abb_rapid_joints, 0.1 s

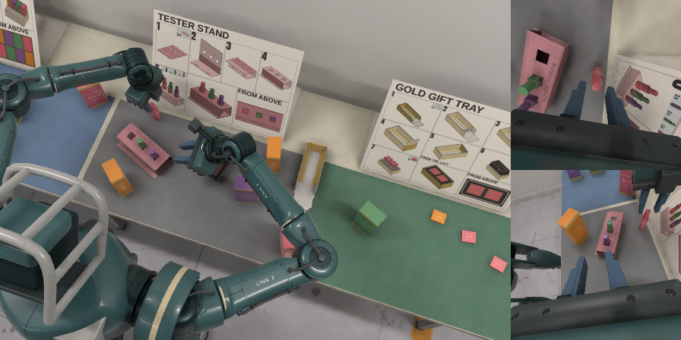R joints 73 49 -71 110 -68 61 -41, 416 -54 202, -7 75 -66, 100 7 -2, 28. L joints 95 20 -108 69 101 -77 -52, 561 119 99, 0 0 -100, 99 -14 0, 30. Torso joints 377. Base. Camera 10 -414 1445, 33 13 -94, 36 -93 0
T_ROB_R: MoveAbsJ [72.7,49.4,-70.8,110.5,-67.7,60.8,-41.1], vmax, fine, tool0;
T_ROB_R: g_MoveTo 28.4;
T_ROB_L: MoveAbsJ [95.3,20.3,-108.2,69.0,101.0,-76.7,-51.7], vmax, fine, tool0;
T_ROB_L: g_MoveTo 30.5;
Set_torso [377.1];
Set_base [0.0,0.0,0.0];

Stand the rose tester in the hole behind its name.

T_ROB_R: MoveAbsJ [74.5,50.2,-72.3,110.4,-66.0,60.5,-42.0], vmax, fine, tool0;
T_ROB_L: MoveAbsJ [95.5,20.4,-108.1,69.1,101.1,-76.9,-51.7], vmax, fine, tool0;
Set_torso [374.9];
Set_base [0.0,-0.2,0.0];
